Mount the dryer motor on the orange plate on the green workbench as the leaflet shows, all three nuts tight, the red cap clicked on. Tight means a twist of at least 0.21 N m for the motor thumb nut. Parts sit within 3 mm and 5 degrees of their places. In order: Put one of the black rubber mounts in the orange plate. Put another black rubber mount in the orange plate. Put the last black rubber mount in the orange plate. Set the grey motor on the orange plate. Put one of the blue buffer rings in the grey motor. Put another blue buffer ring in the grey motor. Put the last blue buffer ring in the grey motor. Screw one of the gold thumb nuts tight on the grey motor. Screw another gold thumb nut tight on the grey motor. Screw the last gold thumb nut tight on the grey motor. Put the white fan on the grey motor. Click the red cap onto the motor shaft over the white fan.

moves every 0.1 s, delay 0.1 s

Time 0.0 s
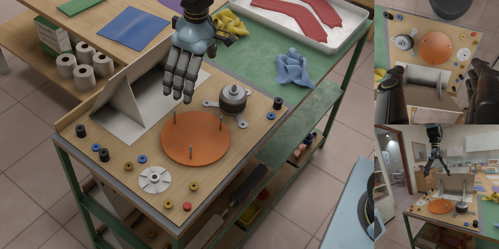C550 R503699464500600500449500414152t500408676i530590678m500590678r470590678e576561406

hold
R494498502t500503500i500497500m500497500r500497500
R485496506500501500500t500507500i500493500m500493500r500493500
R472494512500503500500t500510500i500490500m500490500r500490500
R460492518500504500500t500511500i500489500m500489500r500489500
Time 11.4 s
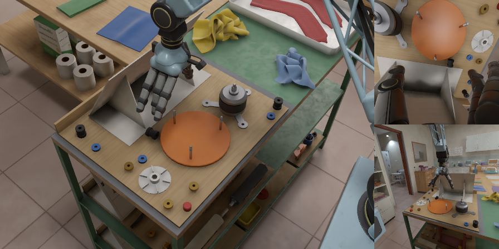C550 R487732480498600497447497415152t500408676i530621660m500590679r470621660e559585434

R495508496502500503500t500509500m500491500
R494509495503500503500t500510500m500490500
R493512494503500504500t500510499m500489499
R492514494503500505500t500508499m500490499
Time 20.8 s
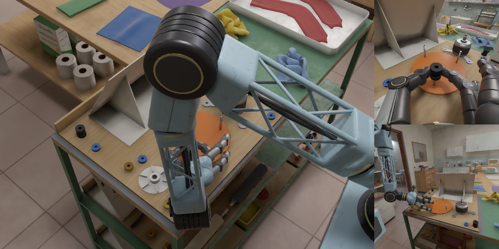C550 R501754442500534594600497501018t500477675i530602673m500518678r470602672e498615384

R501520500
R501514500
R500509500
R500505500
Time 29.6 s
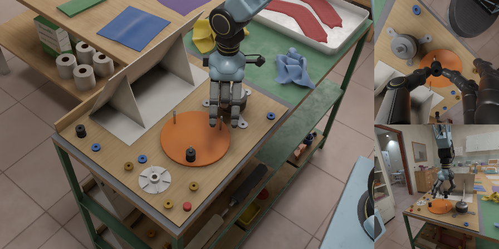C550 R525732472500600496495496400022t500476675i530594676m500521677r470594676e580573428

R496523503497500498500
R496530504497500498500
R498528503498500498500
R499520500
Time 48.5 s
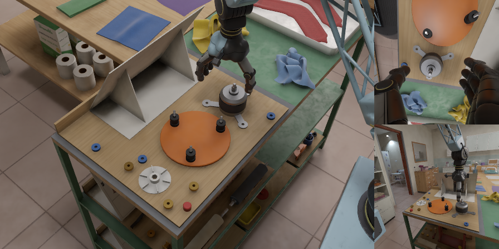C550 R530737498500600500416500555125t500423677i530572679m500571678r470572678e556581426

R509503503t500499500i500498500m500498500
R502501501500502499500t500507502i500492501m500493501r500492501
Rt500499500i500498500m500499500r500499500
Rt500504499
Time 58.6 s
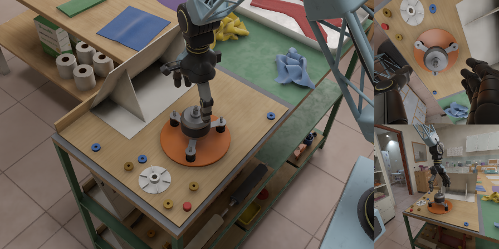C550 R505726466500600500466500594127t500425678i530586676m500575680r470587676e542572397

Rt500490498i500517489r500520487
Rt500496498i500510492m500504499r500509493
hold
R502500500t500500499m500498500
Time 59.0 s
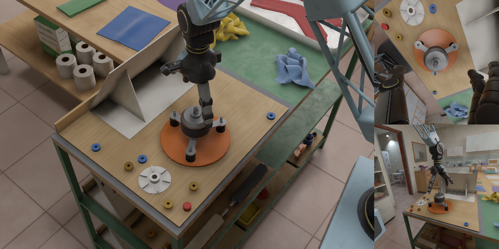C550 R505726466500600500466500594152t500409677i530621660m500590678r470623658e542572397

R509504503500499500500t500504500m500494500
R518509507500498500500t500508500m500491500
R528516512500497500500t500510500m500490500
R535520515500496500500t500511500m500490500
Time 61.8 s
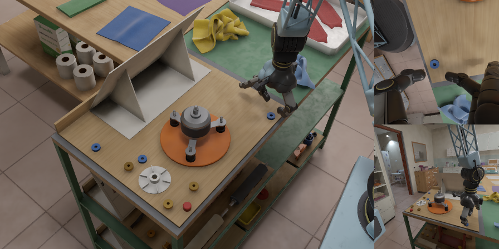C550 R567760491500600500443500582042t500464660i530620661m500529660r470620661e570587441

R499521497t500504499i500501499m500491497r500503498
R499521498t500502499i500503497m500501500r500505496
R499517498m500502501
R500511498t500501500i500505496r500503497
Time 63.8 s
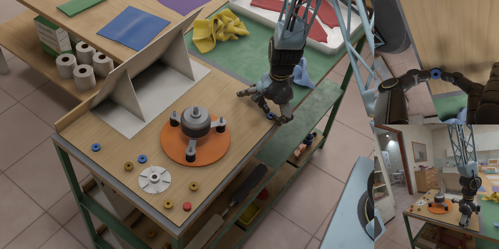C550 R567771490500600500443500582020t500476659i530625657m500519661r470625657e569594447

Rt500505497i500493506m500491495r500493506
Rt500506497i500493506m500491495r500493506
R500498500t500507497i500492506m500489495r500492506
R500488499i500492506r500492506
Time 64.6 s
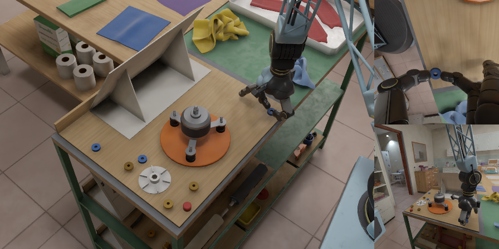C550 R565763488500600500443500582019t500475659i530610668m500518660r470610668e568588441

R450473481i500492505r500492505
R444474480i500492504r500492504
R444475480i500495502r500495502
R447476482
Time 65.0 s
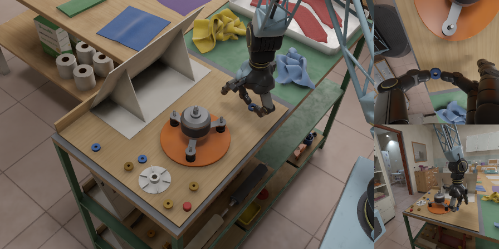C550 R545751481500600500443500582019t500475659i530601674m500518660r470600674e557580426

R454480483500499500500i500497501r500497501
R467486489
R481492493
R492497497
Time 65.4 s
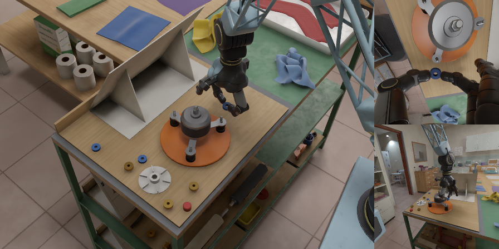C550 R526742474500600501443499582019t500475659i530596675m500518660r470596675e548577414

hold
R500500500
hold
hold
hold
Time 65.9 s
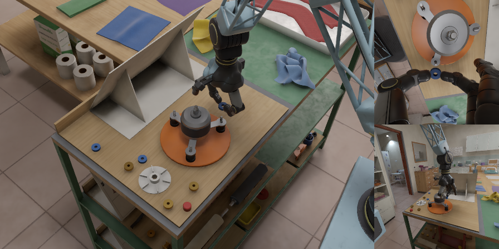C550 R524741474500600500443500582019t500475659i530596676m500518660r470595676e548577413

hold
R499509500499500500500
R499518499498500500500
R499523500498500500500
R500521500
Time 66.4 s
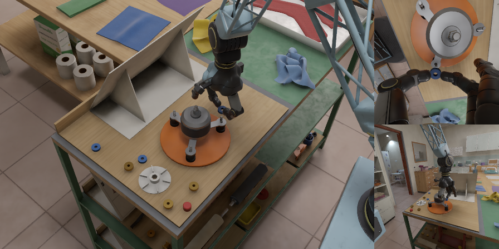C550 R524747473500600499443501582019t500475659i530596676m500518660r470595676e547579415

R501517499
R500513499
R500513500
R501513500
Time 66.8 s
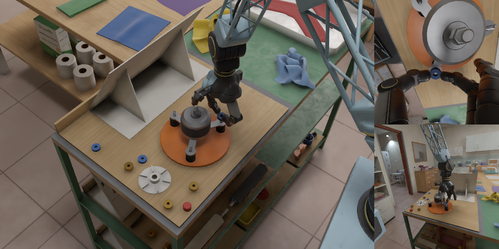C550 R524754473500600498443502582019t500475659i530596676m500518660r470595676e544584420

R500511499
R500508499
R500504499
hold
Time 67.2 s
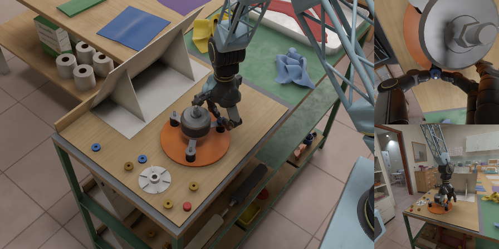C550 R524758473500600498443502582019t500475659i530596676m500518660r470595676e543587423

hold
Rt500505497m500492496
R500497500t500502499m500497499
R500487500t500499500m500501500
R500476499
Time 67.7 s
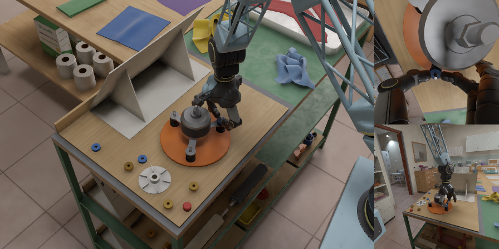C550 R524758473500600498443501582019t500475659i530596676m500518661r470595676e543586423

R499464498t500498500
R498457498500499500500t500497500i500507497m500504500r500507497
R493452496499497500500t500495500i500516491m500507500r500516491e510475469
R486452493499493500500t500492500i500517490m500510500r500517490e509477468
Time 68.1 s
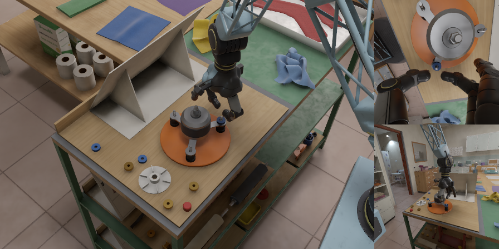C550 R523744473499600499442501582022t500474658i530596675m500520661r470596676e548578415

R476458488500488499500i500516490r500516490e508481471
R467465482500484499500t500497500i500514490r500514490e504486475
R457477476500479500500i500511491r500511491e497492479
R449487471500476500500i500508494r500508493
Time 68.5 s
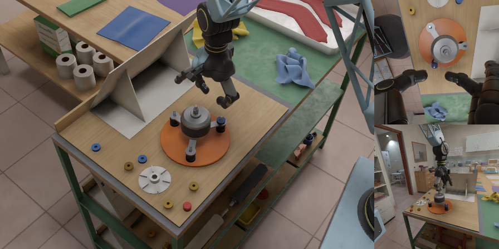C550 R514726467500600499430501571038t500468658i530616664m500529661r470616664e551569402

R445495469500474500500
R444500469500473500500
R441502473500473500500
R438502478500472501500
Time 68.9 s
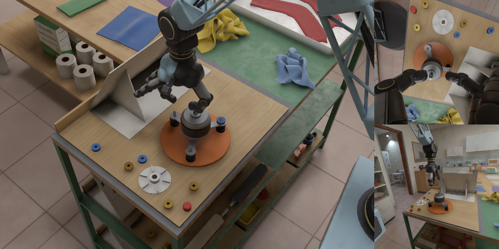C550 R492722455500600499408501540038t500468658i530624657m500529661r470624657e546570396

R436501487500472501500
R436500496500472501500
R436501504500473501500
R438504509500474501500
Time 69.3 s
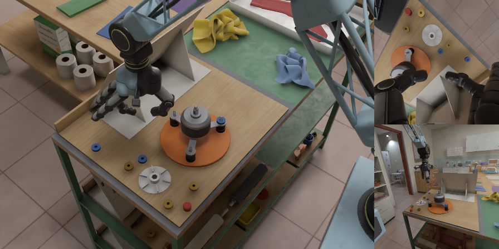C550 R465722448501600499400501499038t500468658i530624657m500529661r470624657e535577398

R443512511500476501500
R448520512500477501500r500501500
R454529511501480502500
R461536510501484502500
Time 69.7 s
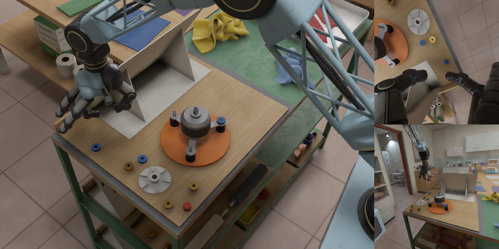C550 R440727452502600499407501463038t500468658i530624657m500530661r470624657e522593406

R472542507500489501500
R480546506500492501500
R489548505501495502500
R495545504501497502500
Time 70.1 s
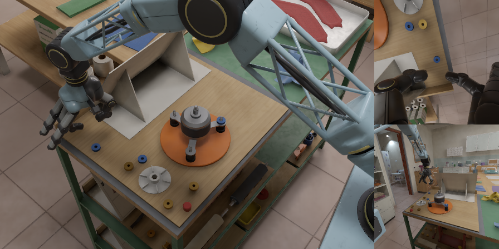C550 R427744455502600499416501446038t500468658i530624657m500530661r470625657e512611412

R499534502
R500523501
R501511500
hold
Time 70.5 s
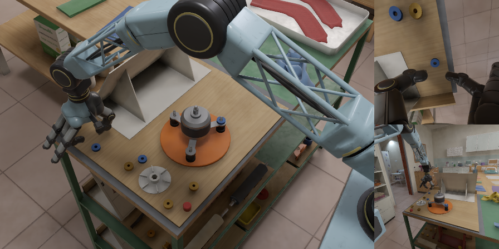C550 R425759456500600500418500443038t500468658i530624657m500530661r470625657e508620415

hold
R501499500500500500500
hold
R500500500
hold
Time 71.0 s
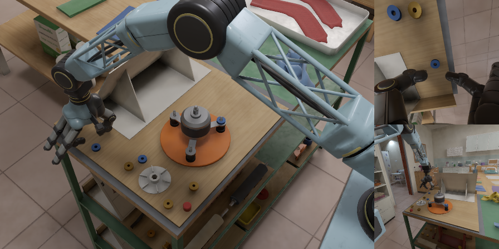C550 R425760456500600500417500444038t500468658i530624657m500530661r470625657e508620415

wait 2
R502508498
R503516497e495507498
R503522497
R502521498
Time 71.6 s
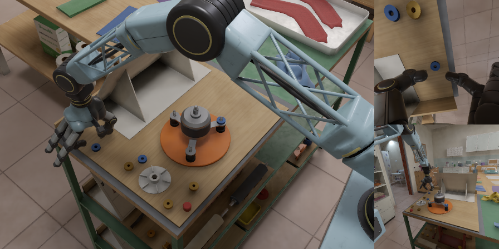C550 R426763456500600500417500444038t500468658i530624657m500530661r470625657e507622415

R502518500
R501513501
R500506500
hold
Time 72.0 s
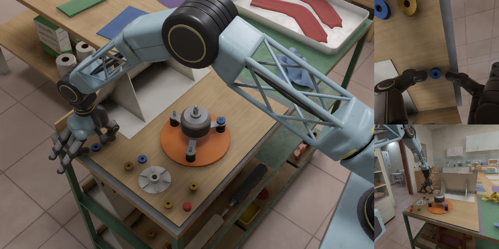C550 R427771455500600500417500444038t500468658i530624657m500530661r470625657e505627416

hold
hold
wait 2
Rt500504499m500496499
Rt500506499m500494499
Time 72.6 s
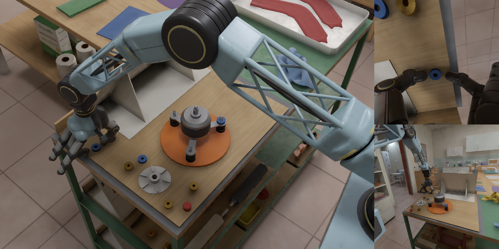C550 R427771455500600500417500444038t500468658i530624657m500529661r470625657e505627416

Rt500505500
Rt500504500m500495500
Rm500495500
Rt500502500m500495500
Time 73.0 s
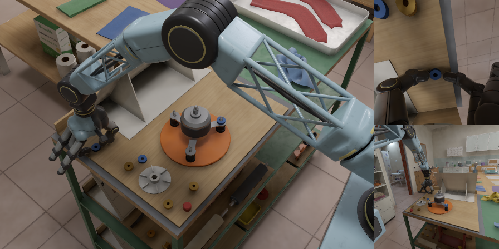C550 R427771455500600500417500444027t500473658i530624657m500523660r470625657e505627416

Rt500503500m500495500
Rt500504500m500495500
Rt500504499m500495500
Rt500500499m500499499
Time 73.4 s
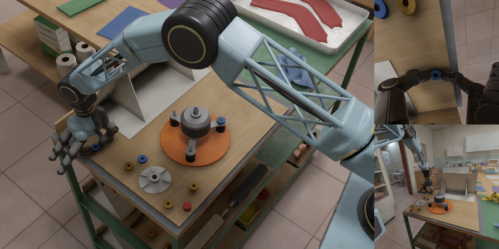C550 R427771455500600500417500444020t500475659i530624657m500519660r470625657e505627416

Rt500502498i500497503m500495497r500497502
Ri500494505r500495504
R500495500t500503499i500494505m500495498r500493506
R500484501t500504499r500492506
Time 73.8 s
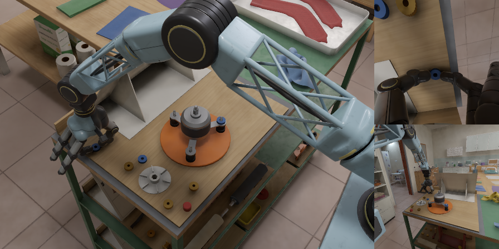C550 R427771455500600500417500444018t500476658i530621661m500517659r470621660e505627416

R505474500i500494505m500494498r500492506
R516471497t500505498i500492506m500493497r500492506
R533474494t500506498m500492497r500492505
R549478492t500506497i500496503m500491496r500492505
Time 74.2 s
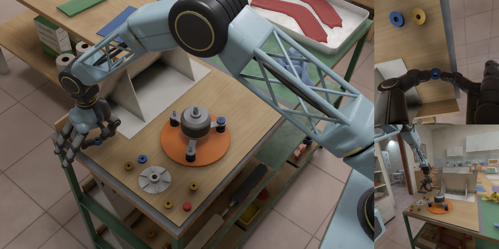C550 R431761454500600500418500443018t500476658i530613666m500517660r470612667e508618415

R558480493t500507497i500495503m500490496r500492505
R560481496i500494503m500489495r500492505
R558481505499499499500i500495503r500492505
R557481516i500494503r500493503
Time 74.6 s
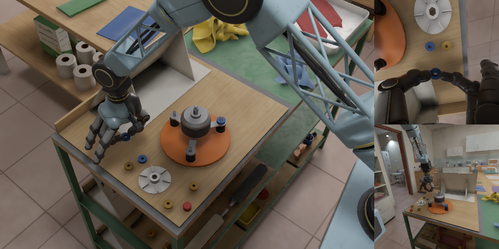C550 R455753452499600500418500443018t500476658i530606671m500517660r470603673e521599414

R553482529i500493504r500496502
R548484539
R541486543500500499500i500494503r500497501e527490516
R537486543e523493515
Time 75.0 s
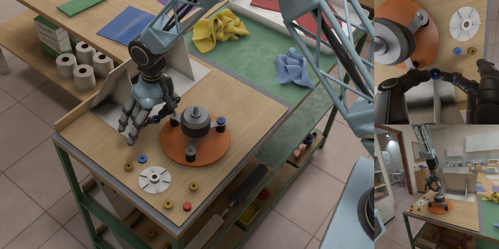C550 R477745465499600500418500443018t500476658i530600674m500517660r470598675e536589420

R529488535e519496513
R519492524i500497501
R509497513
hold
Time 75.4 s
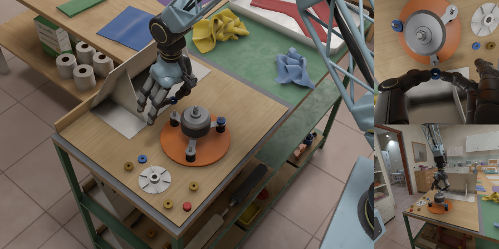C550 R487741479500600500418500443018t500476658i530596676m500517660r470594676e545587425

R501500501
hold
R500500500
hold
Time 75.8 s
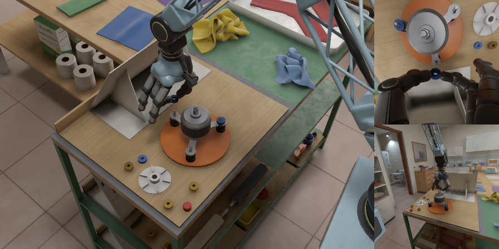C550 R488741479500600500418500443018t500476658i530595676m500517660r470594676e545587426

hold
hold
R500510499499500499500
R500520498498500498500
R500526498
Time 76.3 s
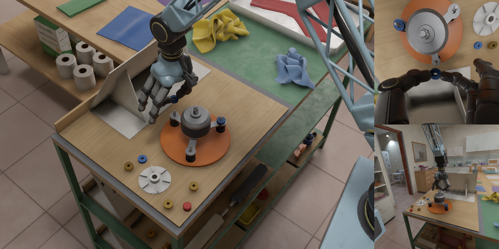C550 R488742479500600500418500443018t500476658i530595676m500517660r470594676e545588426

R499523499
R500517498500500500500
R499513499
R500513500
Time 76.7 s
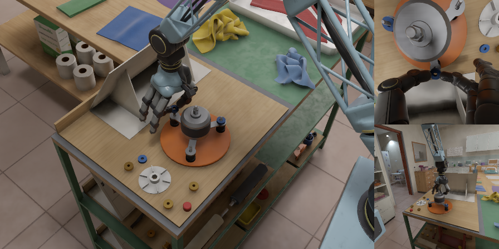C550 R488752478502600498418501443018t500476658i530595676m500517660r470594676e541594430

R500514500
R500512500
R500509499
R500505499
